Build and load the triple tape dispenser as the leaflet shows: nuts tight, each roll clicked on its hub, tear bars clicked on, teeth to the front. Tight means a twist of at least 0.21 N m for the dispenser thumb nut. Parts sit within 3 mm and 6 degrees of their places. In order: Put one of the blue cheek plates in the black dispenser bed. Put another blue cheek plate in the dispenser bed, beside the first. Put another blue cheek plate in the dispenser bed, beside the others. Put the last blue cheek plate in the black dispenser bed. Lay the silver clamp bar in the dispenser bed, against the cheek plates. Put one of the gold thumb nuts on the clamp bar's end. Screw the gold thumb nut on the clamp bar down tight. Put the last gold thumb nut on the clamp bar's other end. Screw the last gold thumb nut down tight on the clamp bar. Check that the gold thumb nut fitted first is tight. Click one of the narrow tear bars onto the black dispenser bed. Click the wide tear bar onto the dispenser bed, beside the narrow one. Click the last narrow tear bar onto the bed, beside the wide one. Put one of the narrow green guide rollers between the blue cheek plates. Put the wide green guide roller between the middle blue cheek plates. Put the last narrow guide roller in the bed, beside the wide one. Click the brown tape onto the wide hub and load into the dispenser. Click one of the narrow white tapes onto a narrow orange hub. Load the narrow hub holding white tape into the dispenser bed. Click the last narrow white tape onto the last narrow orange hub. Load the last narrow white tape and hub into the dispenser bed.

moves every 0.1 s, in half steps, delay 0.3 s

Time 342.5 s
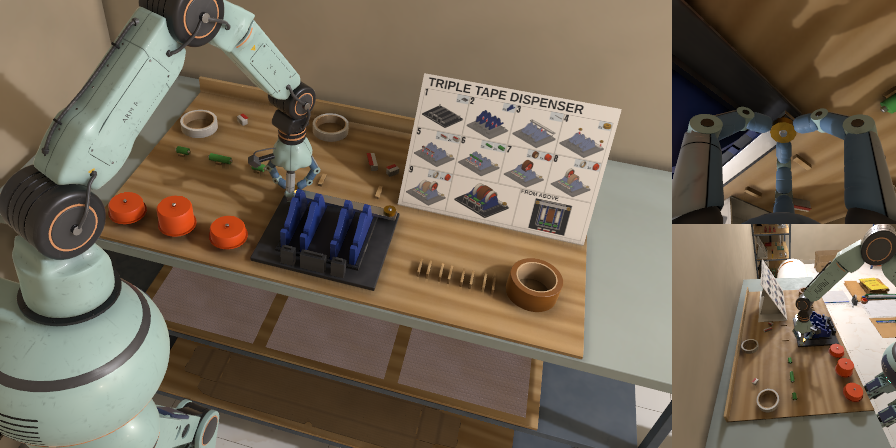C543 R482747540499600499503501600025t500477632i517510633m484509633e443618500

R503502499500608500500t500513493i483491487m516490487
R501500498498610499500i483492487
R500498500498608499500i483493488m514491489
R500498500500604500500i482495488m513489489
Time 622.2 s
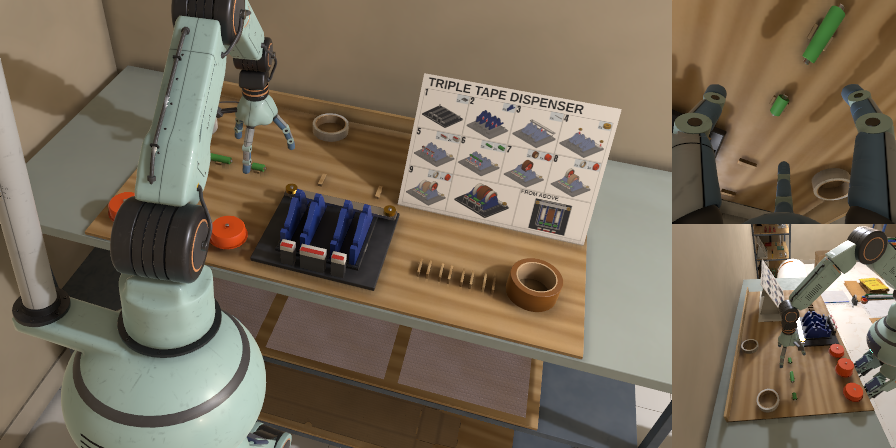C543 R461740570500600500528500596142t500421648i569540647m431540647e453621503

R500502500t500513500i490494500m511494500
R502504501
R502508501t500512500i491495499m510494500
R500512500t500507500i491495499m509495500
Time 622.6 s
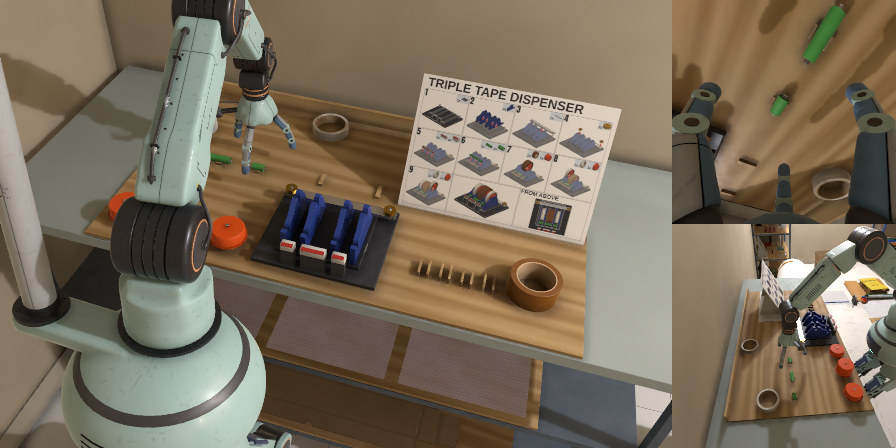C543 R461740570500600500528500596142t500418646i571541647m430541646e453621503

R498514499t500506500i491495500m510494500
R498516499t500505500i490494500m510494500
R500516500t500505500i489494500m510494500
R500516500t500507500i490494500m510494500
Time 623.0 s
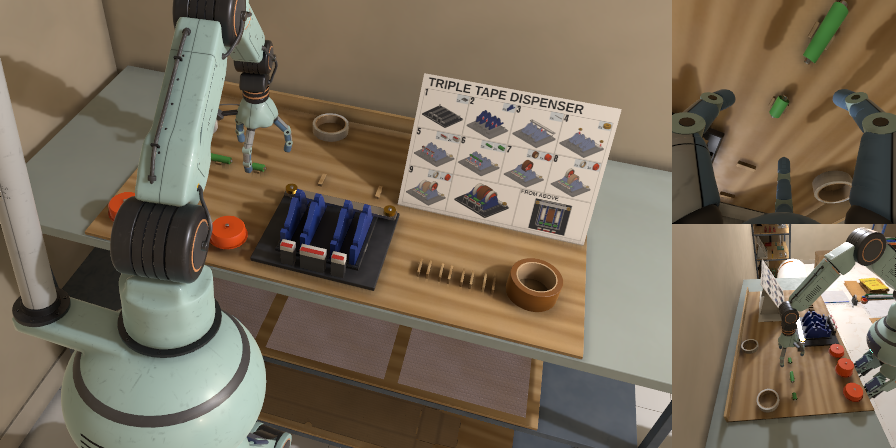C543 R461742570500600500528500596117t500433647i557533647m443533647e453622504

R500516500t500508500i490494500m510494500
R500514500t500509500i490494498m510494497
R502514501t500509500i490494494m510494493
R503514499t500508500i490494490m510494489
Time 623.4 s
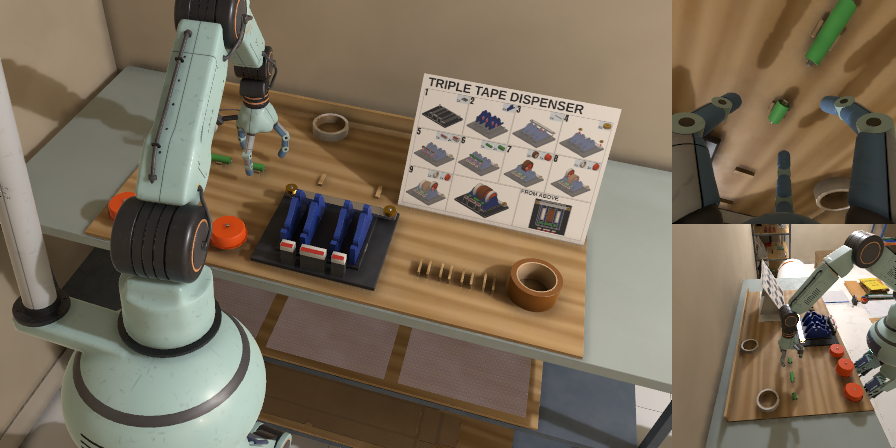C543 R461745570500600499528500596093t500441647i545526647m455526647e453624505

R500514500t500508500i490495488m507496491
R500516500t500512493i496498494
R500516500t500512490i497498495m503499495
R500514500t500511488m502499497
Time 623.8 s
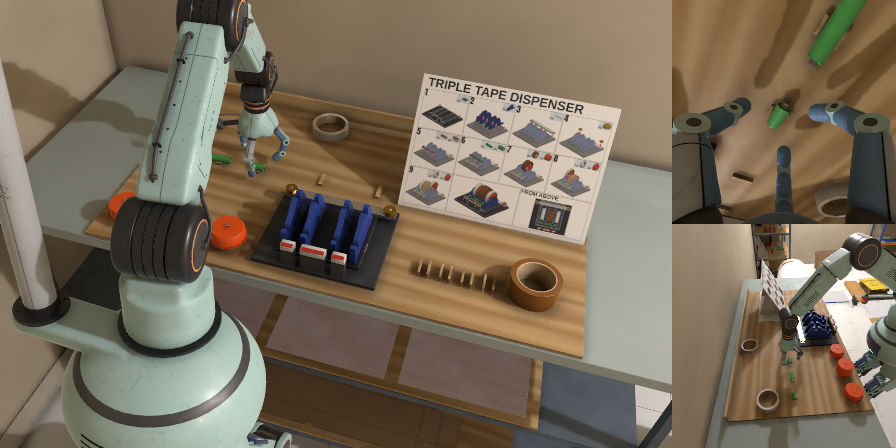C543 R461748570500600499528500596066t500451647i532518639m469518639e453626506

R498512499t500507495i497498498m502499498
R498508499t500503502i495497497m505497497
R500504500t500499502i500501500m500500499
Rt500501496i501501500m499500500
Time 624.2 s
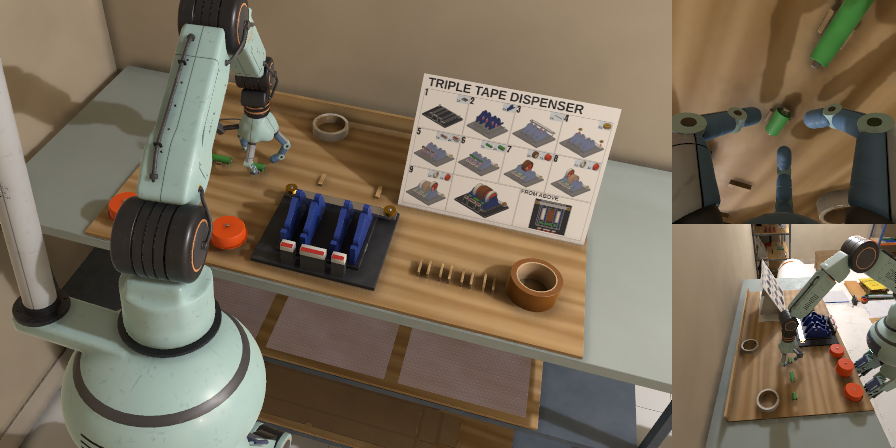C543 R461752570500600500528500596050t500465636i528516633m472516633e454628508

Rt500501495
Rt500502496
hold
Rt500500499
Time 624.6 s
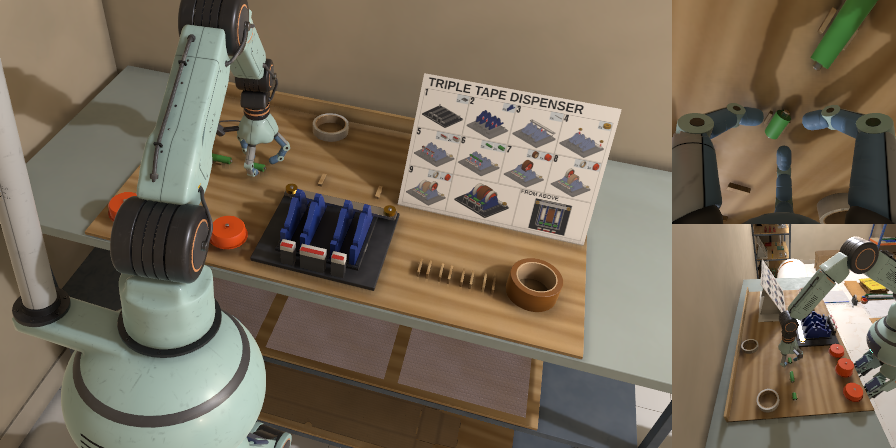C543 R461752570500600500528500596047t500467635i527516632m473515632e454628508

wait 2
R500502500
R501502503
R501502503
R501504503
hold
R501502503
hold
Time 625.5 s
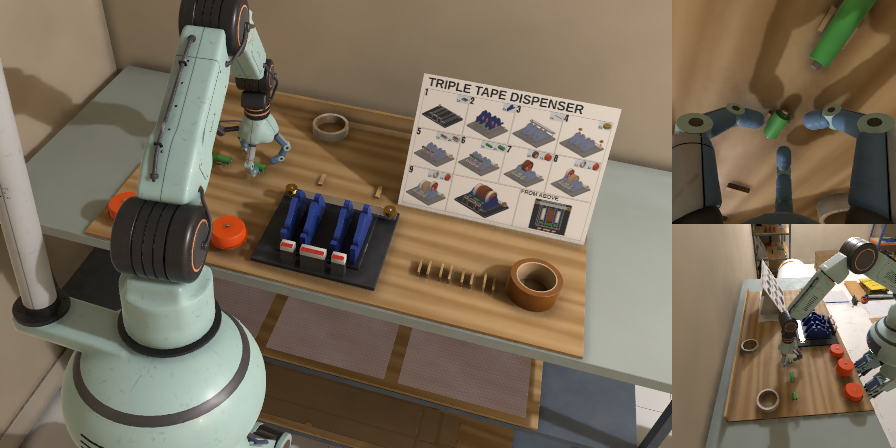C543 R461753570500600500528500596048t500468632i527516632m473515632e454629508

R500502500
hold
hold
hold
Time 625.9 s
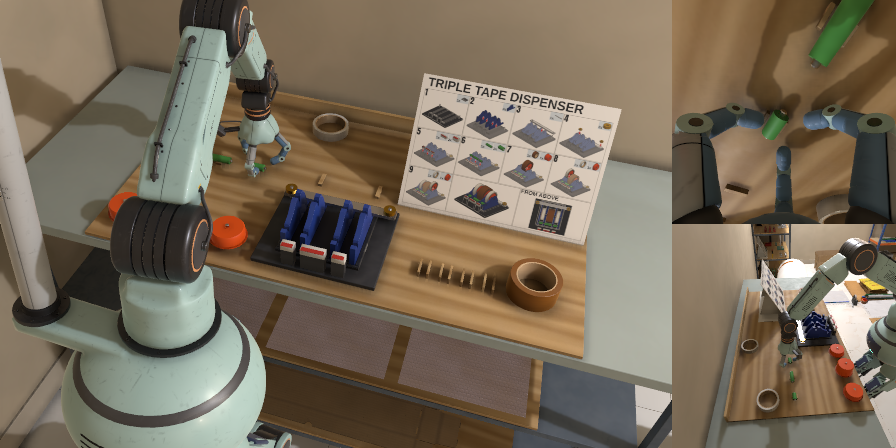C543 R461753570500600500528500596048t500468632i527516632m473515632e454629509

Rt500505500i496498500m504498500
hold
Rm504498500
Rt500498500i496498500m504498500
Ri496498500m504498500
Ri496498500m504498500
Ri496497500m504498500
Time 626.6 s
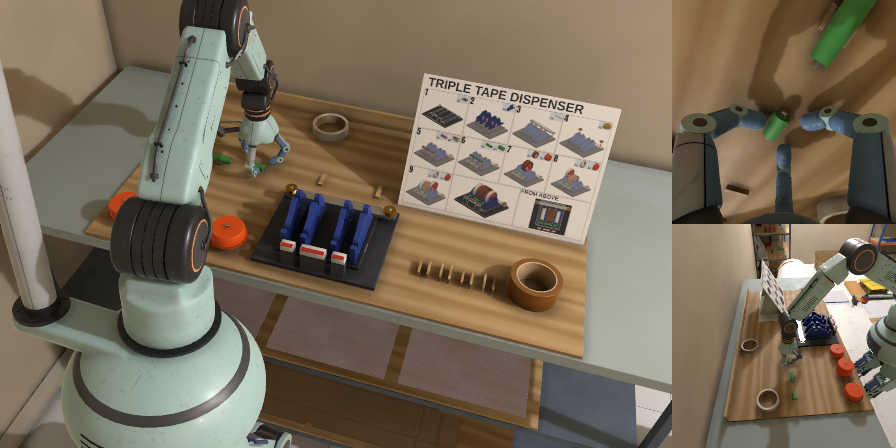C543 R461753570500600499528500596041t500470633i524514632m476514632e454629509

Ri496497500m504498500
Rm504498500
Ri496498500m504498500
Ri496498500m504498500
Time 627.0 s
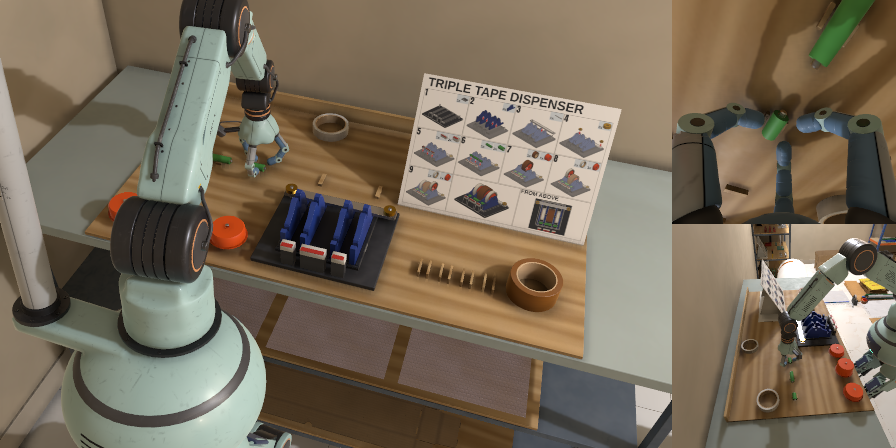C543 R461753570500600500528500596036t500468633i520512632m480512632e454630509

Ri496498500m504498500
Ri496498500m504497500
Ri496498500m504497500
Ri496498500m504497500
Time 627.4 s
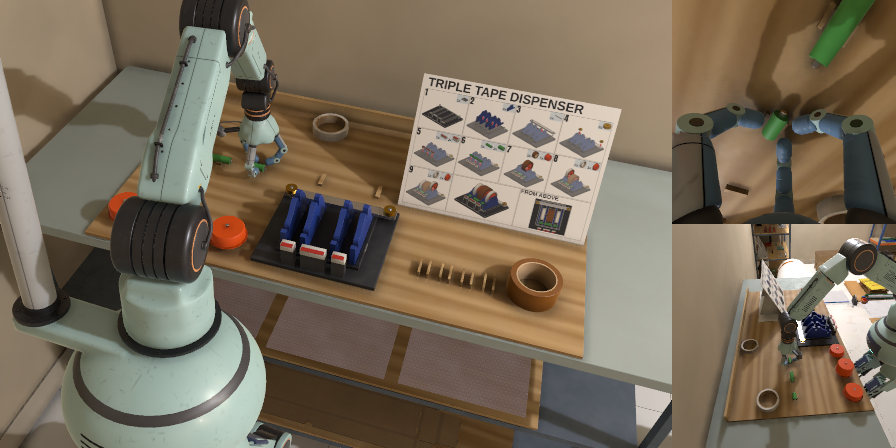C543 R461753570500600500528500596030t500468633i515509632m485509632e454630509

Rt500499501i496497500m504498500
Ri501500500m504498500
Rt500501500i498499498m502499498
Rt500504499i496497496m504498496
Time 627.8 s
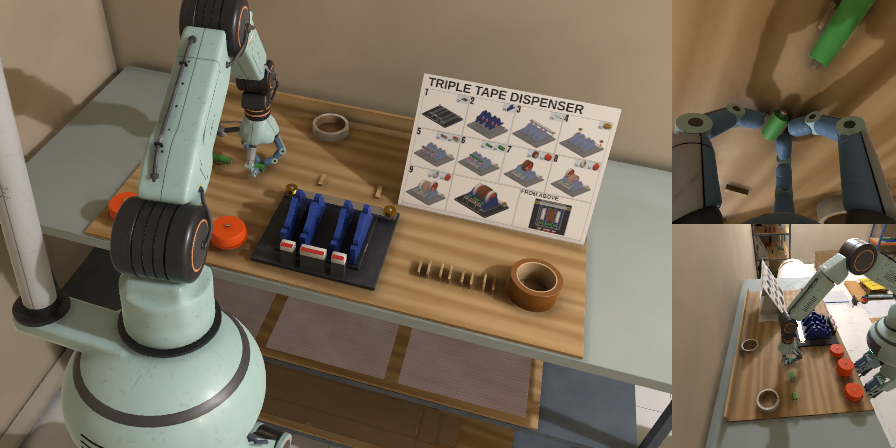C543 R461753570500600500528500596023t500468633i511507632m489506632e454630509

Rt500506498i493496495m507496494
Ri492496495
hold
hold
hold
hold
hold
hold
hold
hold
hold
R500498500
hold
hold
R500496500
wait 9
Rt500503499i494497496m505497496
Rt500502499i495497496m504498497
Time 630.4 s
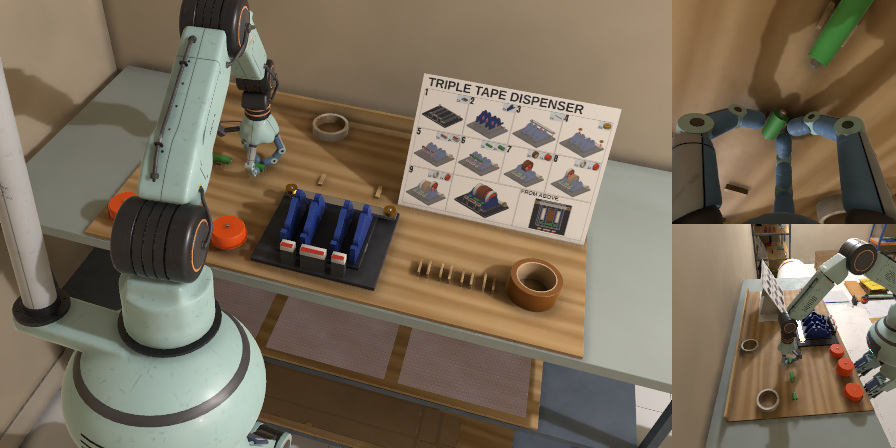C543 R461753571500600500528500596021t500469633i511506633m490506633e454629509

Ri496498497
Rt500501499m503499498
Ri500500501
hold
R500500500
hold
Ri500500499
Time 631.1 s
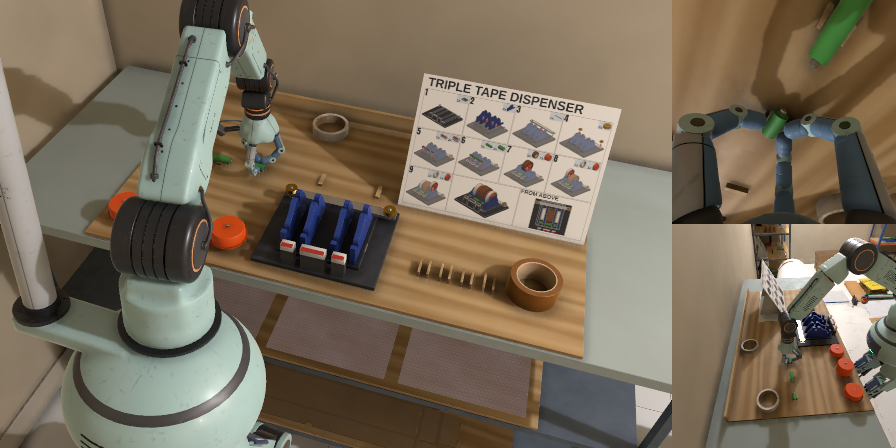C543 R461753571500600500528500596016t500470633i508505631m493504631e454629509

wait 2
Rt500501500i498499502m502499502
hold
Ri497498502m503498502
Ri496498500m503498500
Ri496498499
hold
Rt500498501i496498497m504498497
Rt500499500i497499499m503500499
Rt500501500m503500499
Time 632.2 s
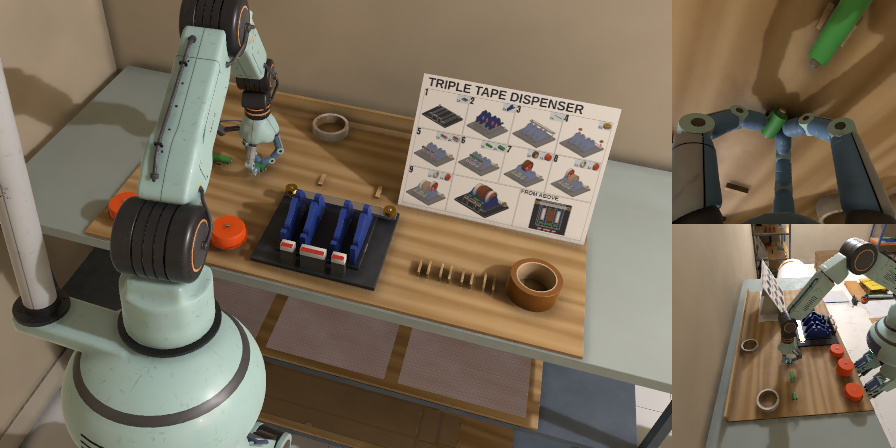C543 R461753571500600500528500596013t500471633i507503634m494503634e454629509

Rm502500499
Rt500501500
hold
hold
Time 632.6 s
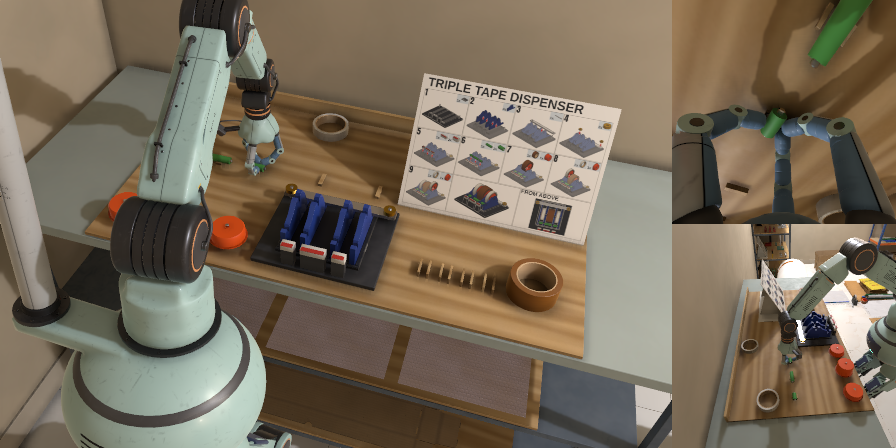C543 R461753571500600500528500596013t500471633i507503634m494502634e454629509

Rt500496502i496499498m504500498
Rt500498501i494498496m506498496
Rt500501500i492496494m508497494
hold
Rt500502499
hold
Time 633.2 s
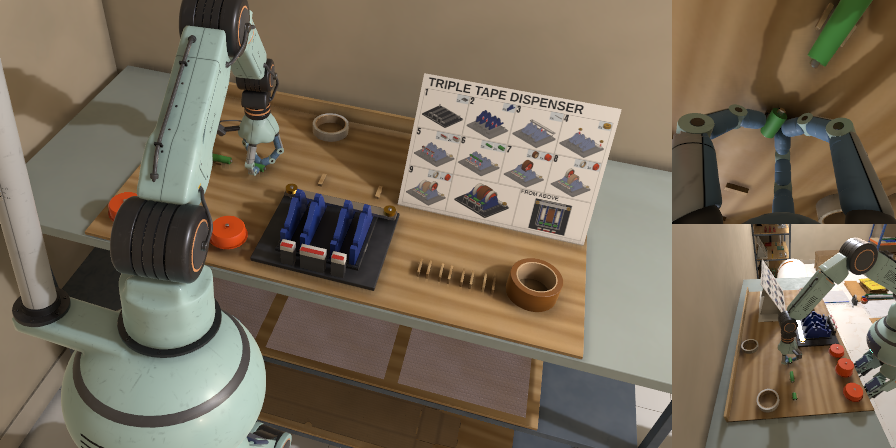C543 R461753571500600500528500596014t500469634i506502634m493502634e454629509

hold
hold
hold
hold
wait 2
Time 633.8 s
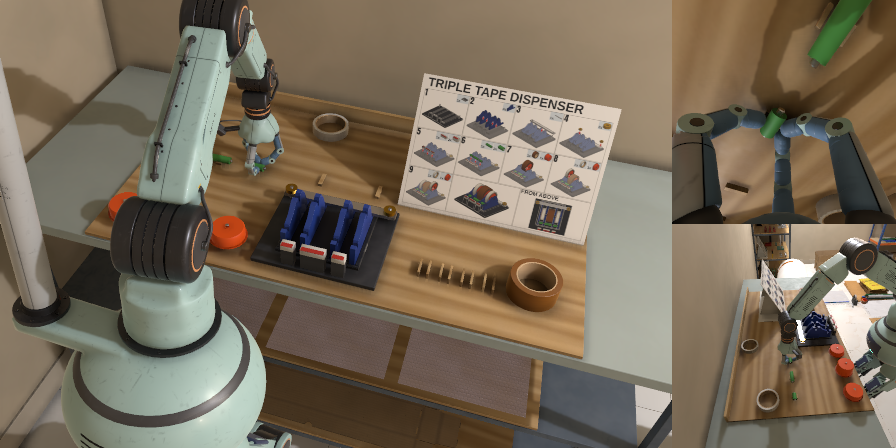C543 R461753571500600500528500596013t500469634i506501633m494501633e454629509

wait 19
R500498500
R500494500t500503499i492497494m508497495
R499492497
R498492499m508498495
R499492502
R499494502
R500496500
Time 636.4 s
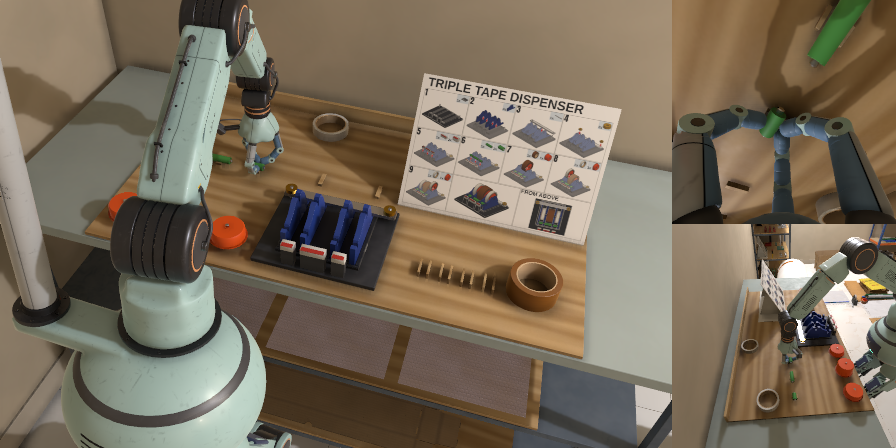C543 R461752570500600500528500596012t500471633i506501633m494501633e454629508

hold
hold
hold
hold
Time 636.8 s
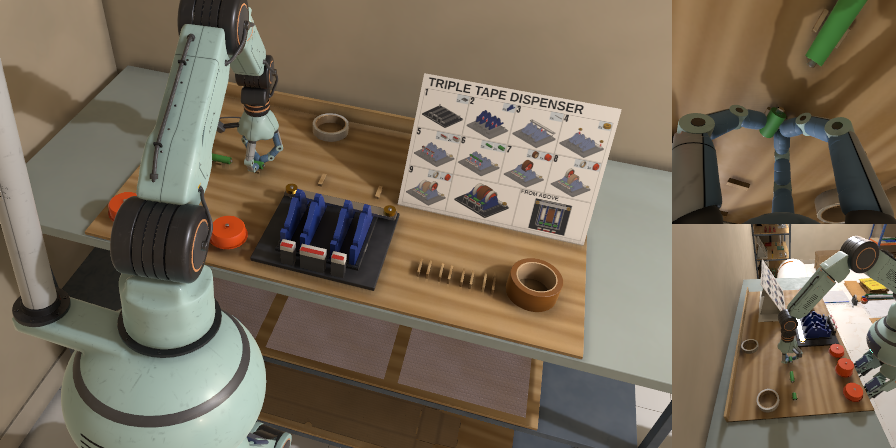C543 R461751571500600500528500596011t500471633i506501633m494501633e453628508

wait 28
R500486500
R499470502
R501458498500502500500
R504452493500504500500
R510458484500516500500
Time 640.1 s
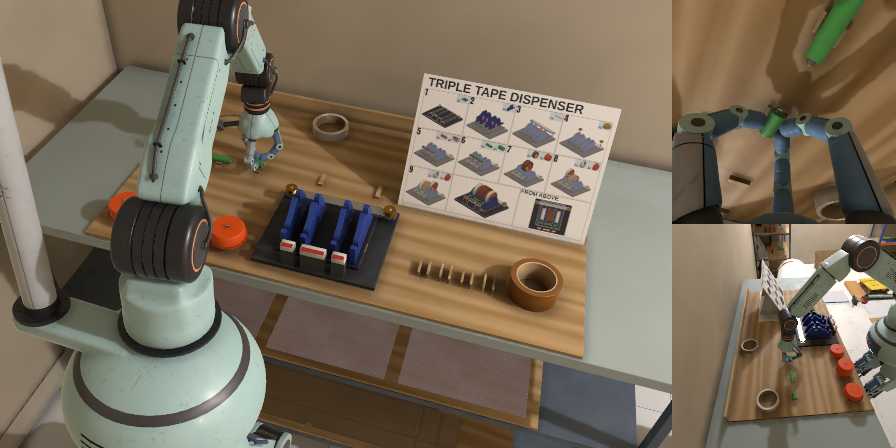C543 R461748571500600500528500596011t500471633i506501633m494501633e453627507

R515468475500530500500
R516476472500536500500
R516480472498538499500
R516480472498536499500
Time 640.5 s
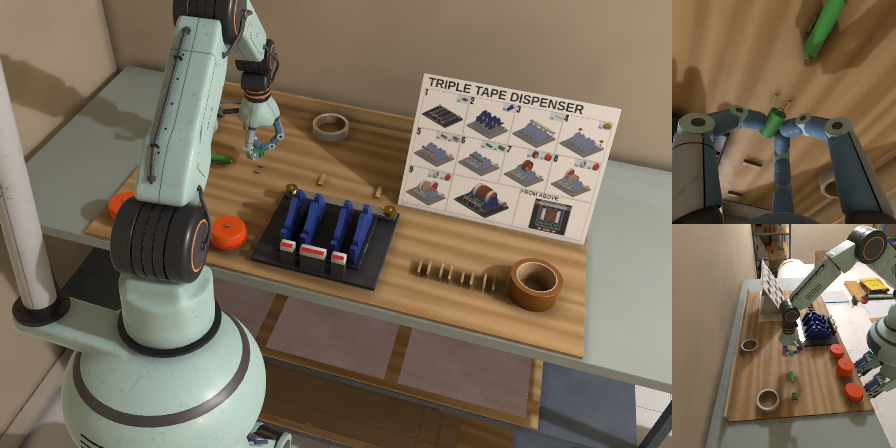C543 R463739568500600500537500593011t500471633i506501633m494501633e453621503

R516478472500536500500
R516478472500536500500
R517480470500536500500
R517480470499536502500
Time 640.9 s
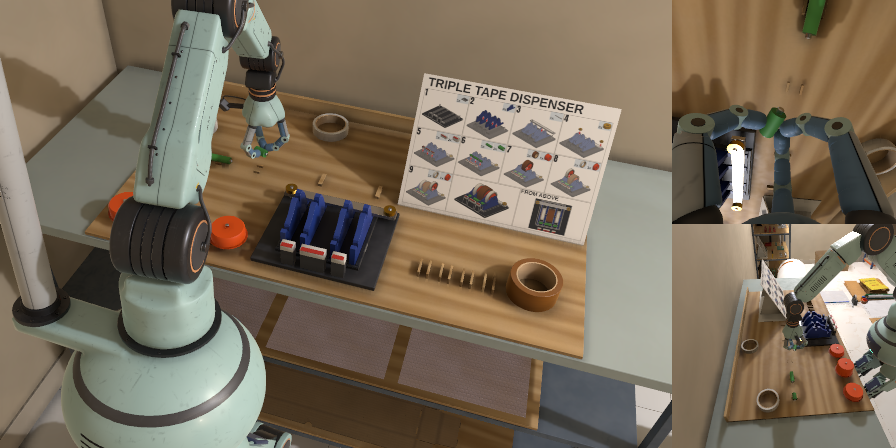C543 R466735562500600500561500579011t500471633i506501633m494501633e455615498

R517480468497536501500
R517480468498536499500
R517482470500536500500
R517480470500536500500
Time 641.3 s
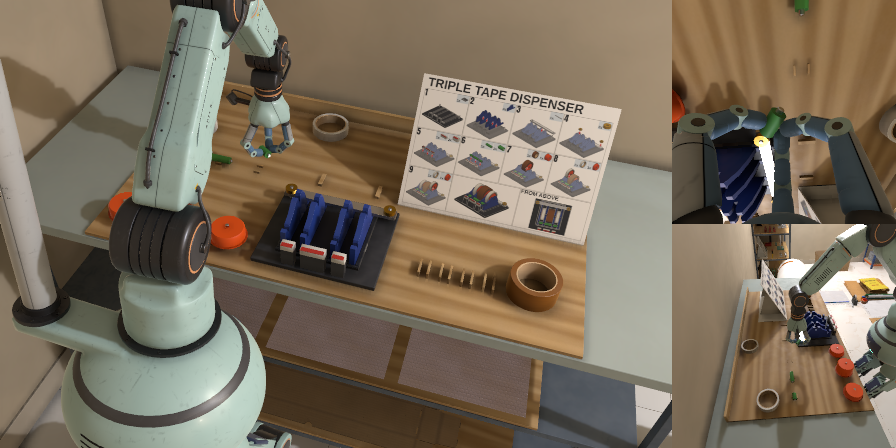C543 R470730555500600500581500559011t500471633i506501633m494501633e456609493

R516480472498536499500
R516484472496536499500
R519486470496536499500
R521490469496536499500
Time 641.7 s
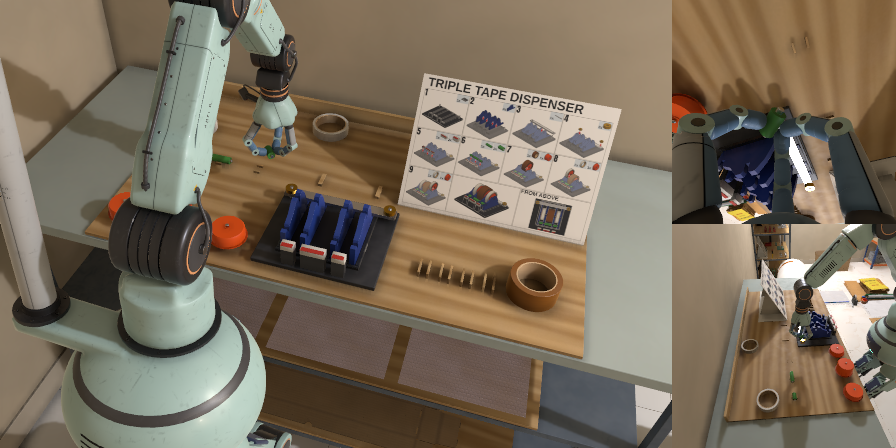C543 R474726549500600500594500535011t500471633i506501633m494501633e457604487

R521492469494536498500
R523494470493536496500
R523494470493534496500
R523494470494534498500
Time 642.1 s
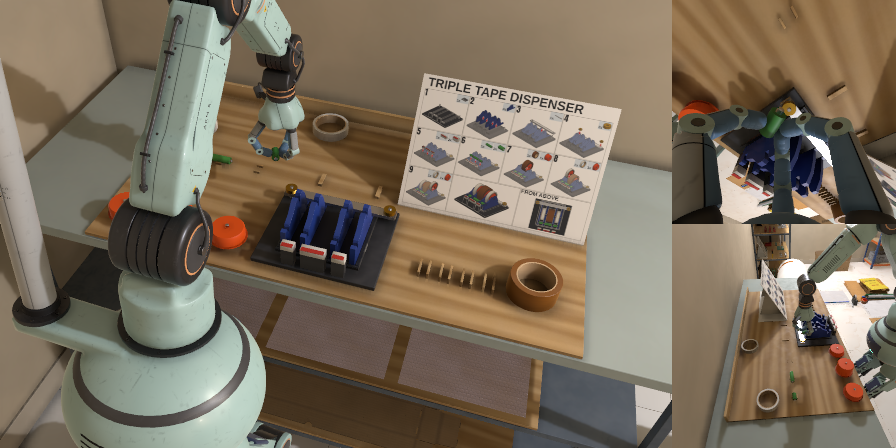C543 R478723542500600497600500508011t500471633i506501633m494501633e458601483

R523496470494536498500
R523496470492536497500
R521496469492536497500
R521496471494534498500
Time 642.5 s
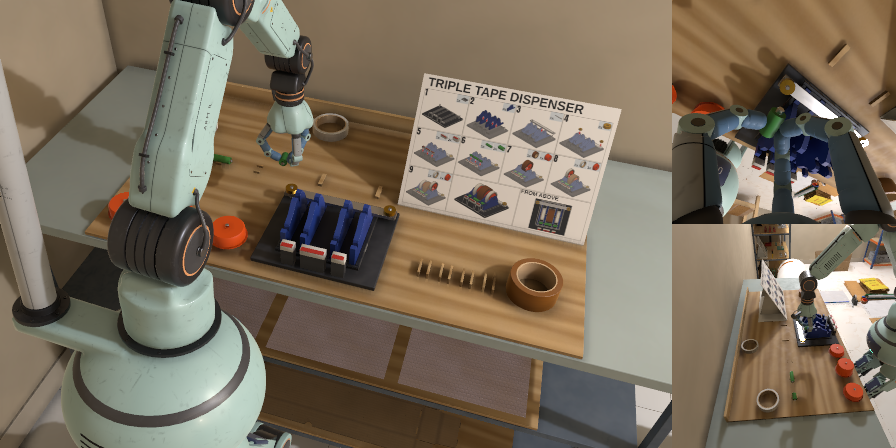C543 R484722535501600493598498481011t500471633i506501633m494501633e459600480

R523496470494536498500
R525496471492536497500
R523496470492534497500
R523496470495536496500
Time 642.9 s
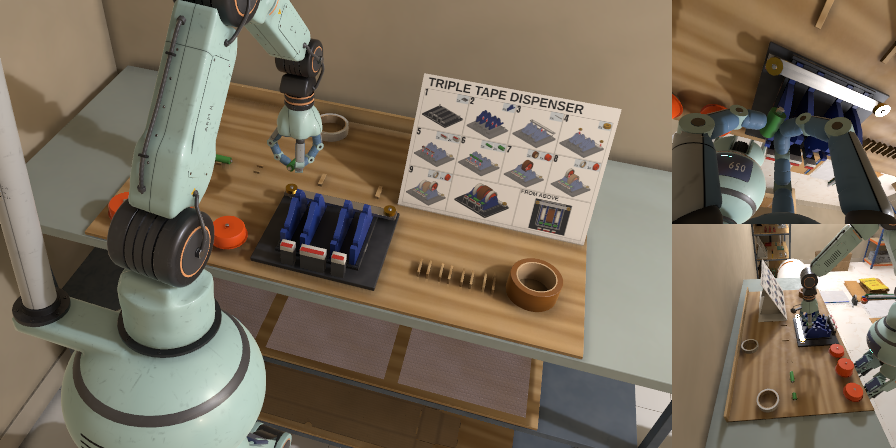C543 R489721528500599488589495455011t500471633i506501633m494501633e461599478

R523496470495536496500
R524496468492534497500
R524498468492534497500
R524498468492536497500
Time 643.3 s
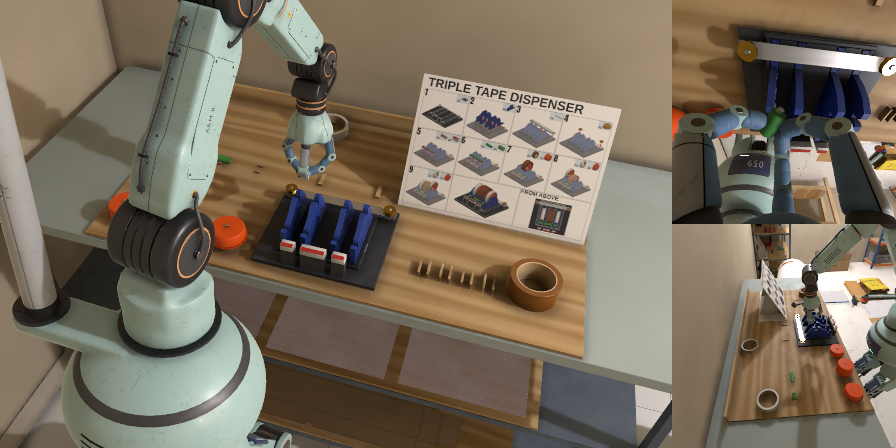C543 R494720521498599484573491432011t500471633i506501633m494501633e463598476

R524498468493536496500
R522500467491534495500
R520502467489532494500
R519504464488532492500
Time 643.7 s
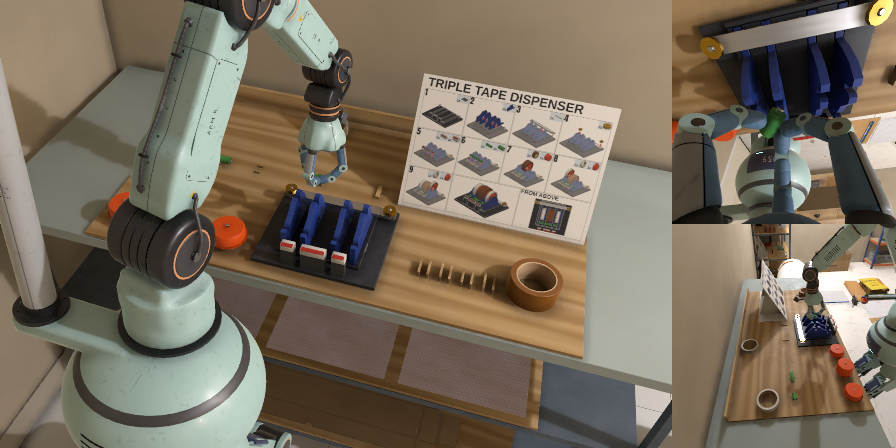C543 R499719513495598480552486416011t500471633i506501633m494501633e466598474

R519504462486532491500
R517504462486534491500
R517506463486534491500
R517506463486532491500
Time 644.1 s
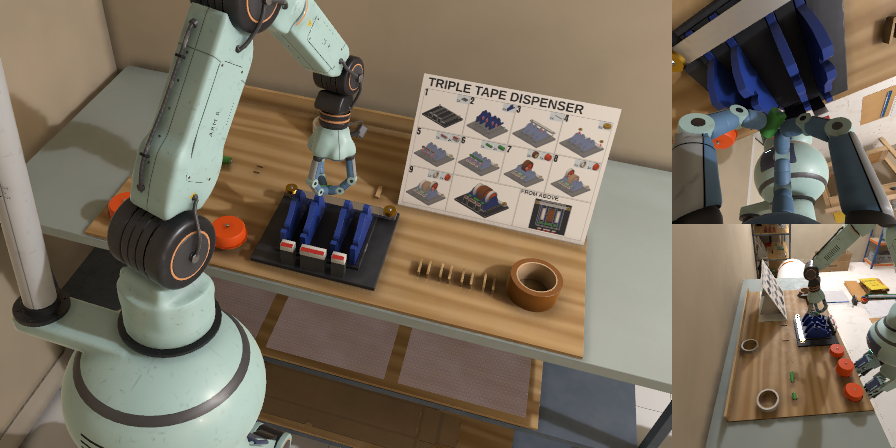C543 R503720505494596474528477407011t500471633i506501633m494501633e468598473

R519504464486532491500
R519506464488532492500
R521508465488532492500
R517516468489528494500
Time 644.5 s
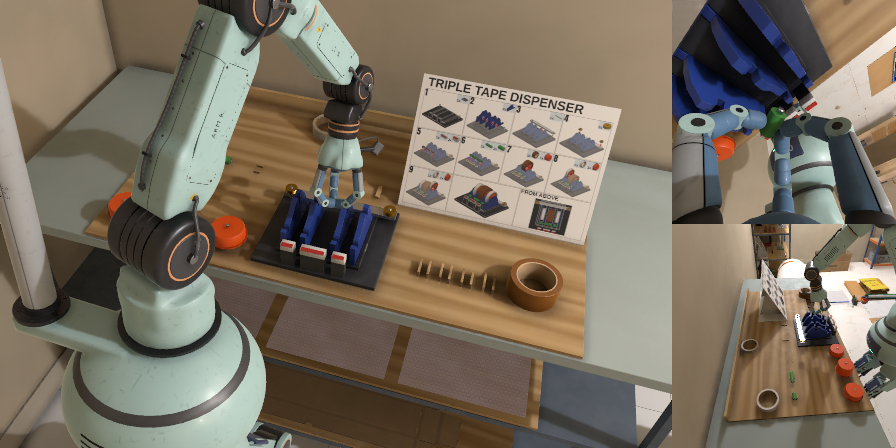C543 R507721497492594466502466406011t500471633i506501633m494501633e471599473

R512526477491522495500
R506540487495512496500
R503548497
R501544498
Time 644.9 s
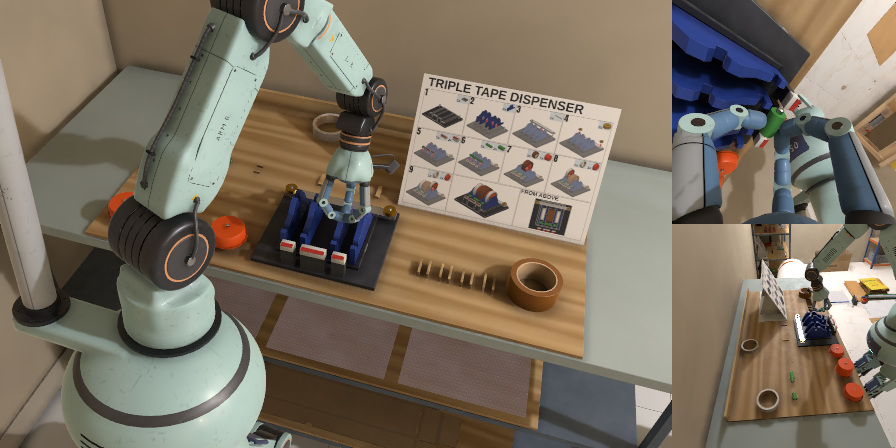C543 R511723489488591461479459411011t500471633i506501633m494501633e476601473

R500530500
R500514500
hold
hold
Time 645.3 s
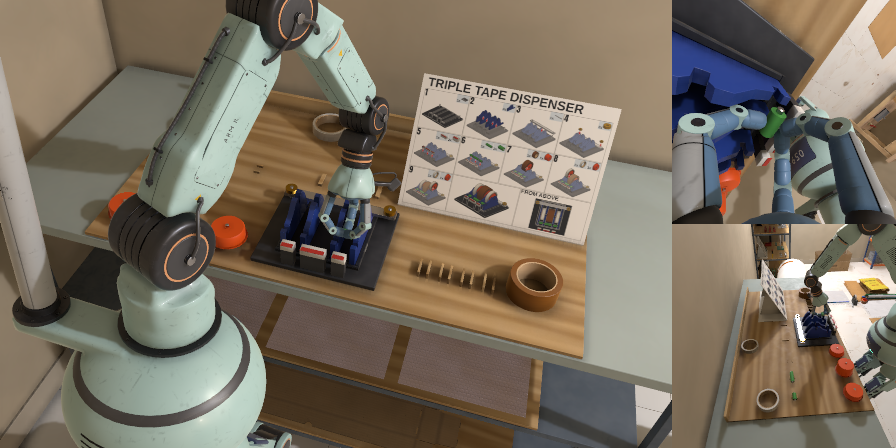C543 R511733488488591459476458413011t500471633i506501633m494501633e480606477

R500500500
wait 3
R500502500
hold
R498504499
R498504499
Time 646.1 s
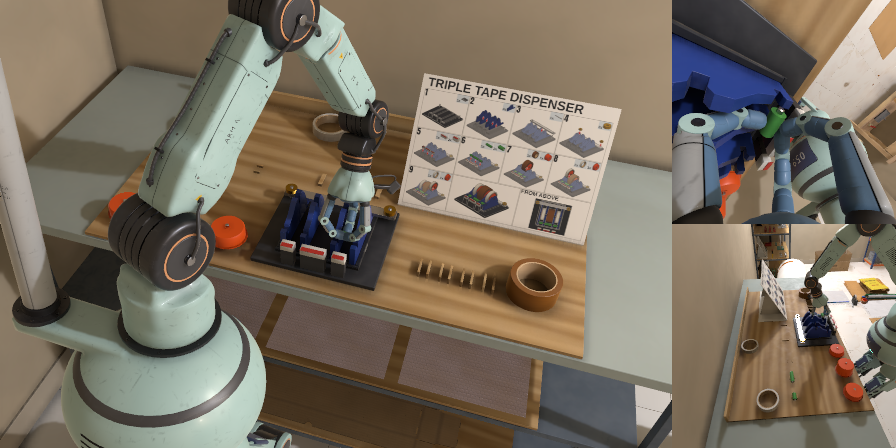C543 R511734488488591460476458412011t500471633i506501633m494501633e481607478

hold
hold
hold
R500502500
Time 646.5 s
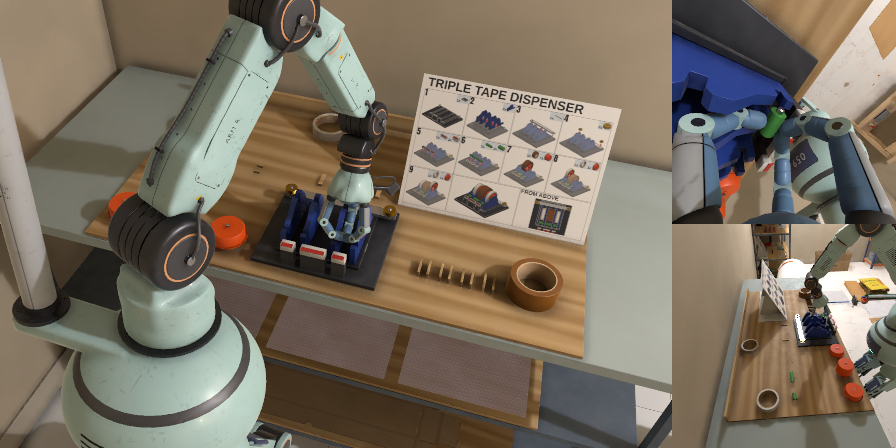C543 R511734488488591460476458412011t500471633i506501633m494501633e481607478

R500506500
R500506500
R500506500
R500506500
R501506498
R501506498
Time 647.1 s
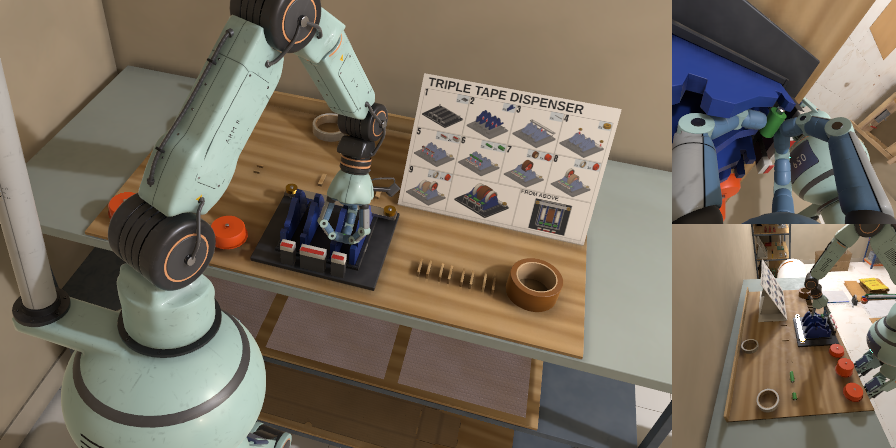C543 R511735488488591460476458412011t500471633i506501633m494501633e481608479

R500506500
R499506502
R500506500
R500506500
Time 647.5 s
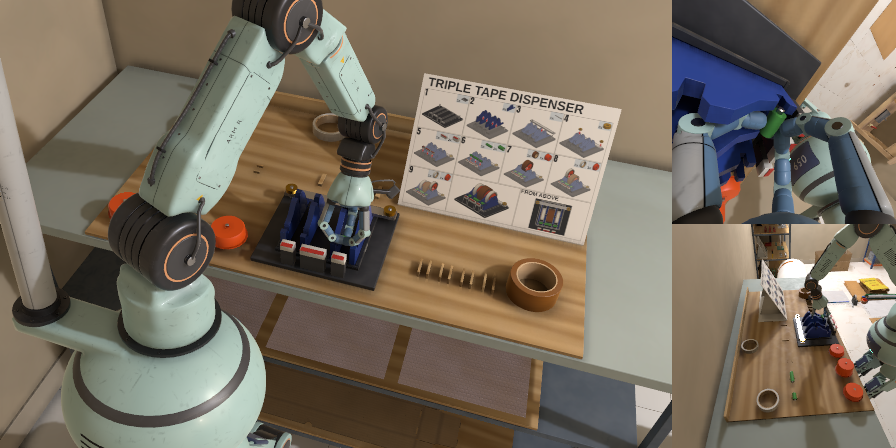C543 R511737488488591460476458412011t500471633i506501633m494501633e482609479

R500504500
R500504500
R500506500
R500506500
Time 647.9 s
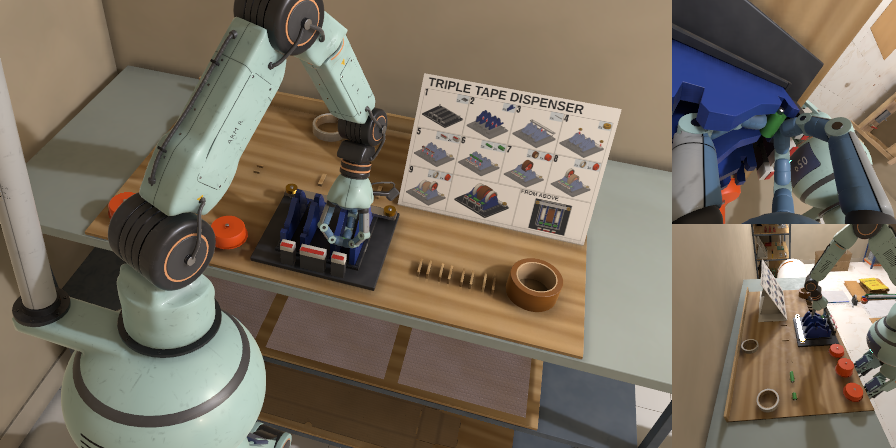C543 R511738488488591460476458413011t500471633i506501633m494501633e482610480

hold
R500500500
hold
hold
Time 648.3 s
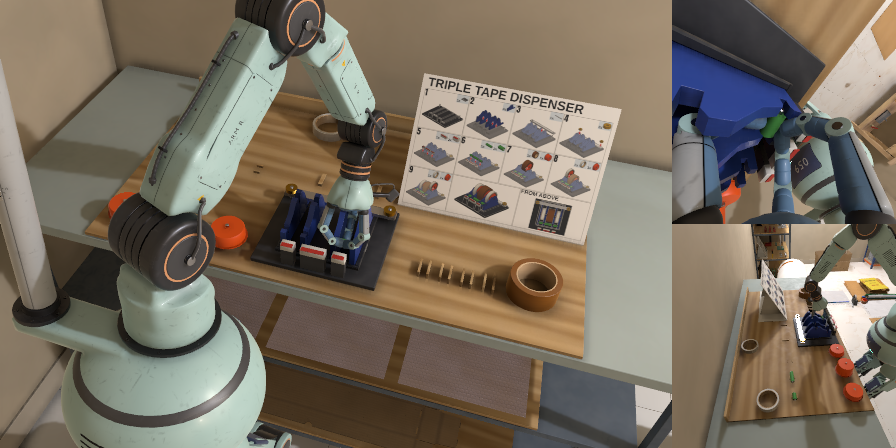C543 R511739488488591460476458412011t500471633i506501633m495501632e483610480

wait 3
Rt500501499i493498495m507499496
hold
hold
Rt500501500
hold
hold
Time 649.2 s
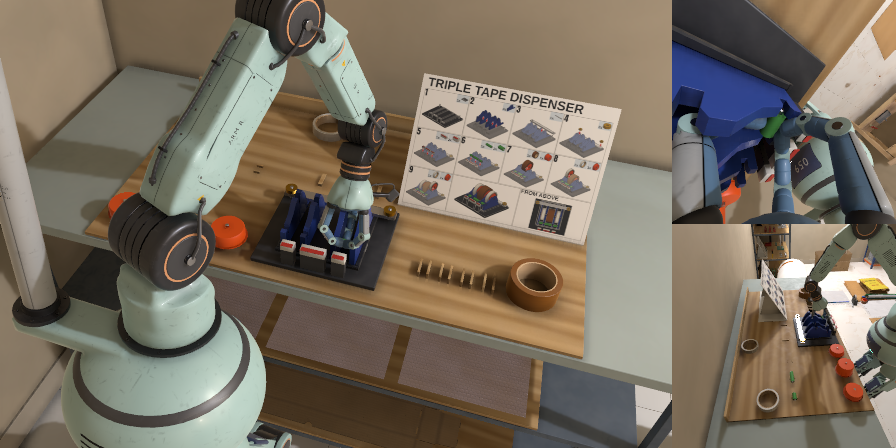C543 R511739488488591460476458412011t500471633i506501633m495501632e483610480

R498498499
R498496499i493499495
R500496500t500500499i500503497m500503498
Ri512510500m488510500
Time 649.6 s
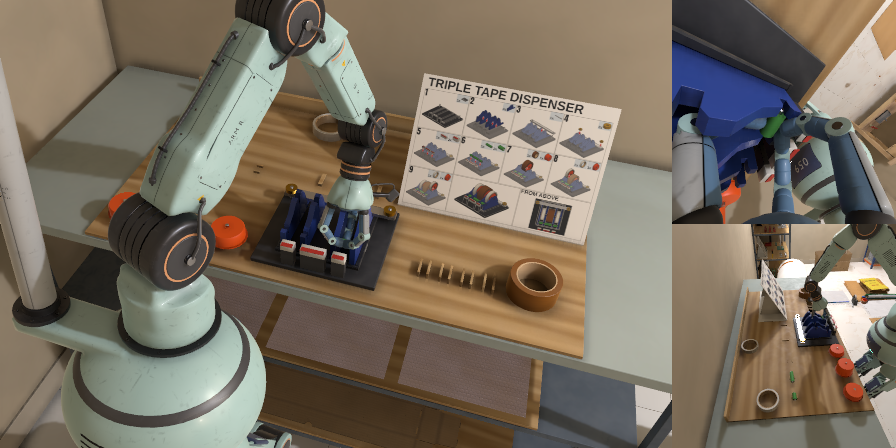C543 R511739488488591460476458412012t500470633i506501633m495501632e483610480

R500498500t500498501i519514500m481513500
Ri519512501m480512501
Rt500499501
hold
